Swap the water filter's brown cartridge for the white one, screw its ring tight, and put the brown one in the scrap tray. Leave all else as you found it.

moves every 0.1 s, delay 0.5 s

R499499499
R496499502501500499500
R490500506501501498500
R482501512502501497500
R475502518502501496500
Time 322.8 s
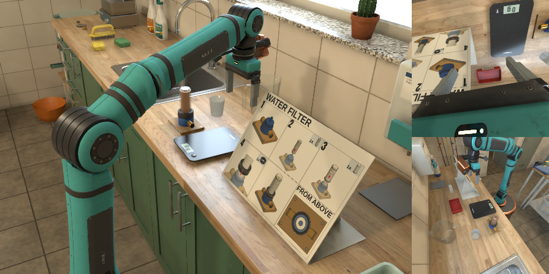C530 R528633540500600500446500584110

R469505524503502494500
R463507527504502493496
R459508530505502492500
R457508530505502493500
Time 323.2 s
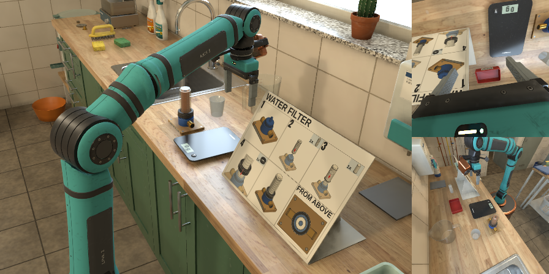C530 R526633541501600501447500584110

R456509531505502493500
R457509531505503493500
R456509531505503493500
R457509530505503493497
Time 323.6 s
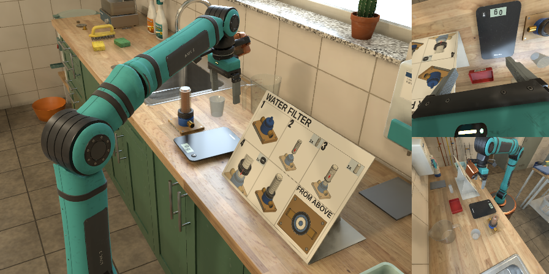C530 R514635550509600504448501586106

R457508530504502493507
R458507531504502493500
R459506531505502493500
R459506530505502493500
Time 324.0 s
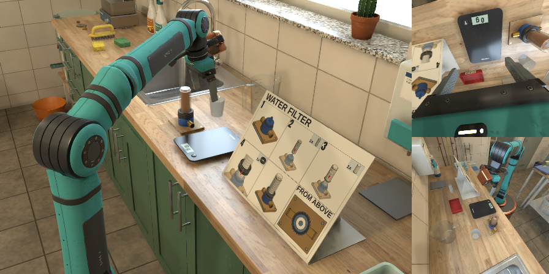C530 R501639560517598508451501587106

R459507529505502493500
R459507530504502493497
R463507528504502493507
R468505523504502494500
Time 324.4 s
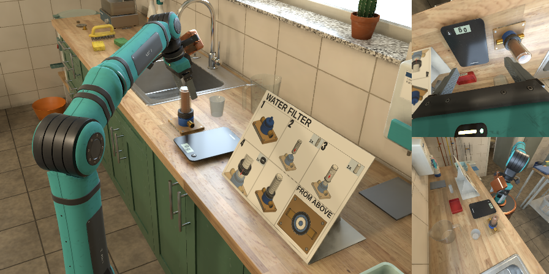C530 R483642574528595513454501589103

R476503517503501496500
R483503512502501498500
R490502507501500499500
hold
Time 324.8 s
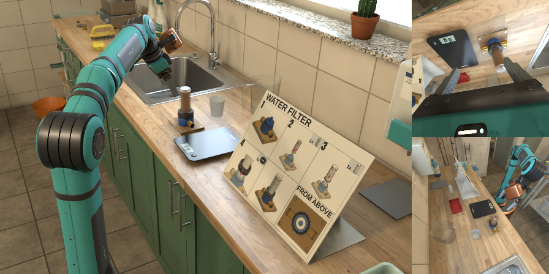C530 R471645583536592517456501590100

R498498499
hold
hold
hold
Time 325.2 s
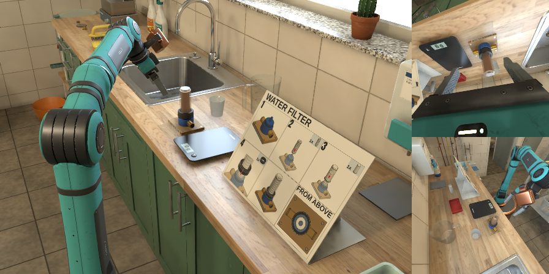C530 R460647592542589519458500591100

hold
hold
R499498497
R499497497
hold
